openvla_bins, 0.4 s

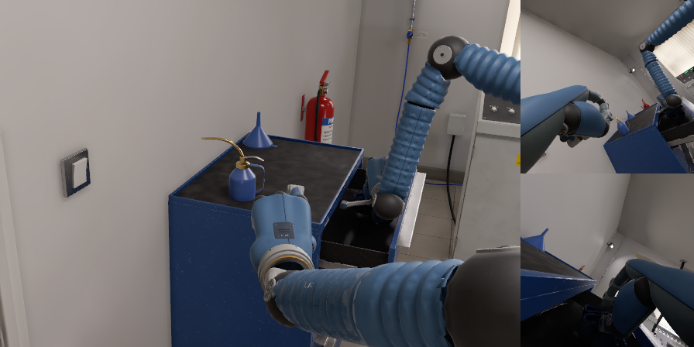R 367 53 1855, 8 37 93, 17 -92 35, 3, tips 26 38 199, 37 71 188, 9 64 173, -21 82 189. L 44 134 1143, -10 31 95, 3 95 -31, 0, tips 56 -124 151, 50 -175 193, 10 -64 104, -18 -60 95. Camera 840, 4 -93 -37

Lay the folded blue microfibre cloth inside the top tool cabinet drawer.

122 147 118 128 128 128 0 128 128 128 128 128 128 128 128 128 128 128 128 128 128 128 128 128 128 0 128 128 128 128 128 128 128 128 128 128 128 128
